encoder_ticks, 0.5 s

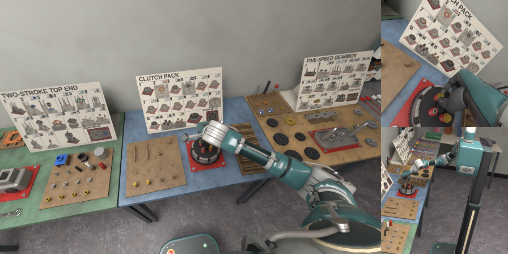R joints 25 43 -48 112 17 -71 55, 506 -142 902, 1 0 -100, 100 -3 1, 1, tips 14 35 124, 16 57 125, 7 45 63, -10 42 56, -22 42 51. Torso joints 815. Base. Head -11 53. Camera 125 -19 1528, 59 -11 -80, -19 -98 0
2329,2537,1501,3321,2238,1235,2672,1,14,35,124,16,57,125,7,45,63,-10,42,56,-22,42,51,815,0,0,2048,1923,2651

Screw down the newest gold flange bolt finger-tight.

2326,2303,1558,3222,1985,814,3071,0,17,47,121,18,46,122,7,45,63,-11,43,56,-22,42,50,815,0,0,2048,1922,2650
